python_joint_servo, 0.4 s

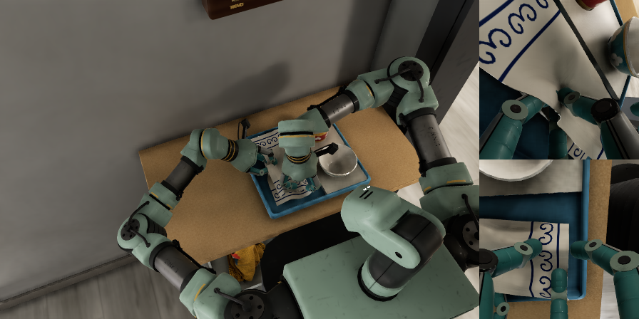R joints 102 17 -95 119 -115 111 97, 372 -49 83, -1 -14 -99, -85 53 -7, 32, tips 0 -29 147, 19 11 147, -19 11 147. L joints 65 32 -66 97 -100 77 -65, 486 -6 42, -11 -74 -67, -10 -66 75, 0, tips 0 7 148, 6 -6 149, -6 -6 149. Torso joints 253. Base. Camera -74 246 1006, 53 -15 -84, -35 -94 -5
right.servo_j([1.776, 0.293, -1.663, 2.070, -2.009, 1.933, 1.693])
right.gripper.move(0.032)
right.move_thumb(0.000, -0.029, 0.147)
right.move_index(0.019, 0.011, 0.147)
right.move_middle(-0.019, 0.011, 0.147)
left.servo_j([1.135, 0.556, -1.144, 1.698, -1.752, 1.343, -1.136])
left.gripper.move(0.000)
left.move_thumb(0.000, 0.007, 0.148)
left.move_index(0.006, -0.006, 0.149)
left.move_middle(-0.006, -0.006, 0.149)
torso.move(0.253)
base.move(0.000, 0.000, 0.000)

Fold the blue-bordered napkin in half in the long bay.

right.servo_j([1.719, 0.285, -1.721, 2.065, -2.077, 1.886, 1.687])
right.gripper.move(0.017)
right.move_thumb(0.000, -0.021, 0.147)
right.move_index(0.012, 0.006, 0.147)
right.move_middle(-0.011, 0.007, 0.147)
left.gripper.move(0.014)
left.move_thumb(0.000, -0.011, 0.138)
left.move_index(-0.015, 0.008, 0.134)
left.move_middle(0.014, 0.008, 0.134)
